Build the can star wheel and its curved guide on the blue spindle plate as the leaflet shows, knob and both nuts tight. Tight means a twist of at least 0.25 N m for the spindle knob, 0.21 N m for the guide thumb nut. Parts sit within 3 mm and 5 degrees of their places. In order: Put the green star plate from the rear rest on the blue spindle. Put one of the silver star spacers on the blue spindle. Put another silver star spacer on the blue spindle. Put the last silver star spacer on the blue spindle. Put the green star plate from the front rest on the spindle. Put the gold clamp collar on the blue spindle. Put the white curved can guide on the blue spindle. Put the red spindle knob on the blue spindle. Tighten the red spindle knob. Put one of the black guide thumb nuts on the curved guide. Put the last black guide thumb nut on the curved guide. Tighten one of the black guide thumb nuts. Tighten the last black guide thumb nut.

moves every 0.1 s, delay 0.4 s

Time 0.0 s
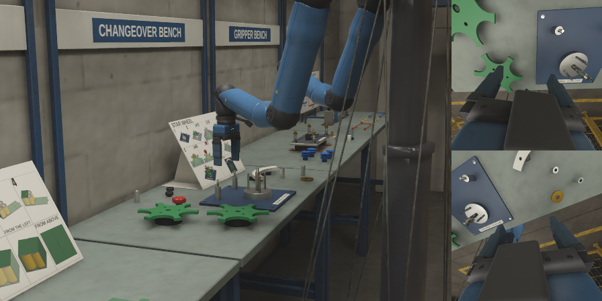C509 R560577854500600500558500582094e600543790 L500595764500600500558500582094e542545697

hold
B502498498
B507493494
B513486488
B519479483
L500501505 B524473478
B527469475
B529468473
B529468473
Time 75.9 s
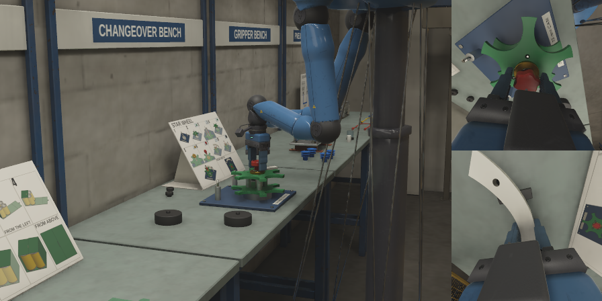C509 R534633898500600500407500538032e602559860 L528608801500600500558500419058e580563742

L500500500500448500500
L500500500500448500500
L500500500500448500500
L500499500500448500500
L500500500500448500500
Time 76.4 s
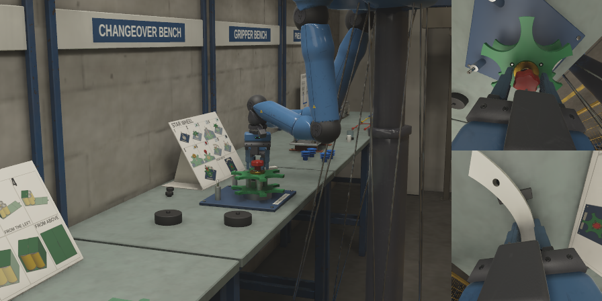C509 R534633898500600500407500538032e602559860 L528608801500600500600500496058e580563742

L500500500500448500500
L500500500500448500500
L500499500500448500500
L500500500500448500500
L500500500500448500500
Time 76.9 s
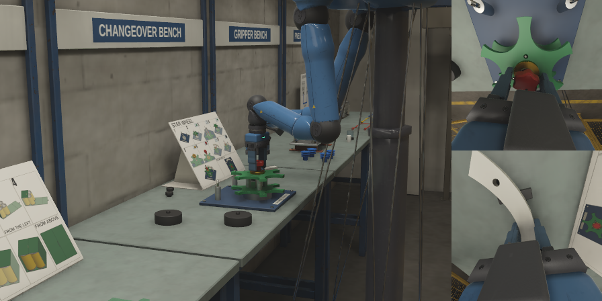C509 R534633898500600500407500538032e602559860 L528608801500600500548500588058e580563742

L501500500500448500500
L501500500500448500500
L500500500500448500500
L500499500500449501500
L500499500500452501500
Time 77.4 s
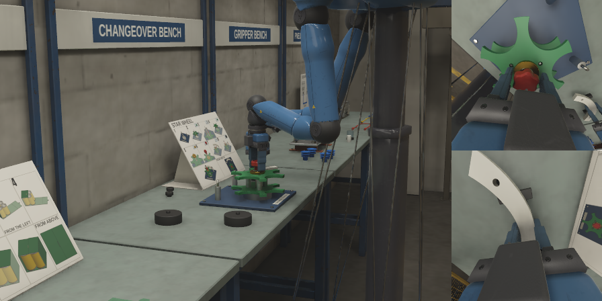C509 R534633898500600500407500538032e602559860 L528608801500600499452501587058e580563742

L500500500500470500500
hold
hold
hold
L500500500500500500460
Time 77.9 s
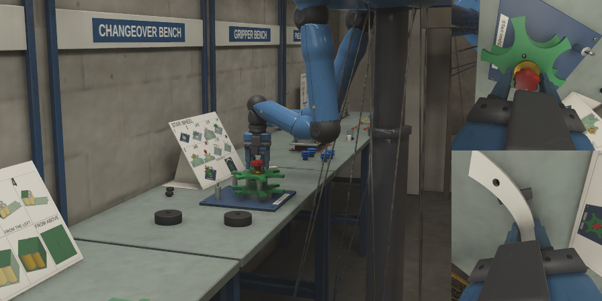C509 R534633898500600500407500538032e602559860 L528608801500600500401500513058e580563742

L500500500500500500460
L500500500500500500460
hold
L500499500500500500460
L500499500500500500490
L500499500500512500490
L500499500501533500490
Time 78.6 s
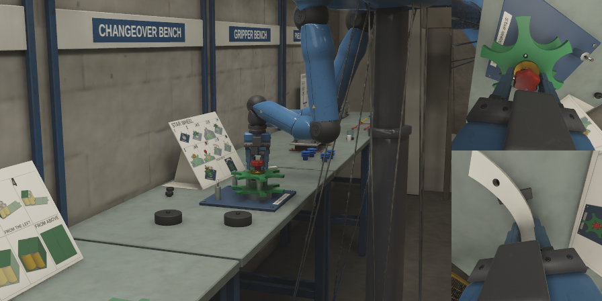C509 R534633898500600500407500538032e602559860 L528608801500600499400500510047e580563742

L500499500501548500500
L500500500500552500500
L499500500500552500500
L499500500500552500500
L499500500500552500500
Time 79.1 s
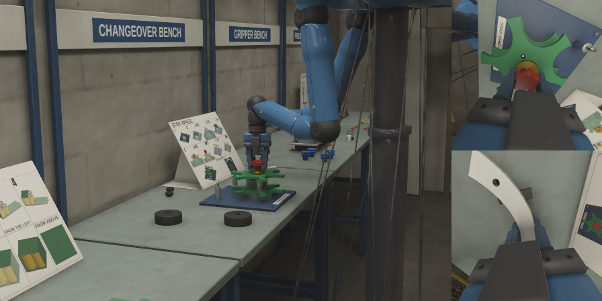C509 R534633898500600500407500538032e602559860 L528608801500600500406500533046e580563742

L499500500500552500500
L499500501500552500500
L499500501500552500500
L499500501500552500500
L499500501500552500500
